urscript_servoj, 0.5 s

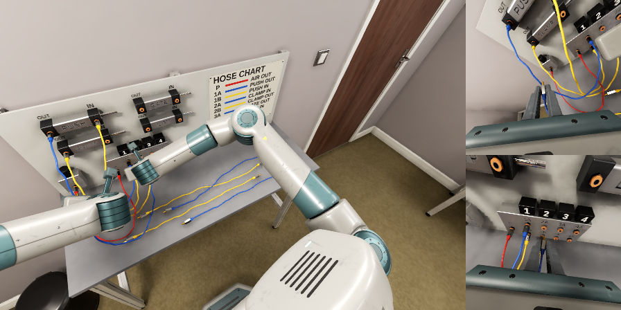R joints 105 -2 -113 87 -121 70 -78, 743 115 144, 70 -1 -71, -2 -100 0, 14. L joints 130 44 -126 137 -125 92 -105, 605 322 263, 71 41 -57, -1 -81 -59, 14. Torso joints 681. Base. Camera 111 124 868, 54 -38 -75, -52 -85 6
servoj([1.8341, -0.0352, -1.9684, 1.5203, -2.1064, 1.2289, -1.3679]) # right
rq_move(226) # right
servoj([2.2665, 0.7661, -2.2072, 2.3894, -2.1854, 1.6017, -1.8279]) # left
rq_move(226) # left
set_torso([0.681])
set_base([0.000, 0.000, 0.0000])

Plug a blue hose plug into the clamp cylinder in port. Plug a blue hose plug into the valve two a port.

servoj([1.8234, -0.0471, -1.9684, 1.4551, -2.0956, 1.2040, -1.4142]) # right
rq_move(254) # right
rq_move(255) # left
set_base([0.000, 0.000, -0.0001])
